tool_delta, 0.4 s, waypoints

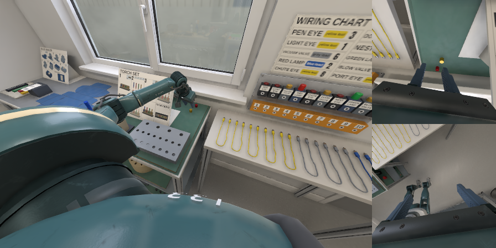R 481 83 -10, 0 100 0, 79 0 -61, 110. L 20 431 614, 26 89 38, -83 0 56, 40. Base. Head 38 44. Camera 582, 0 70 72, 100 0 0

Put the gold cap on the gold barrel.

R500500500 L473533619473484456500 B500500500 E499500
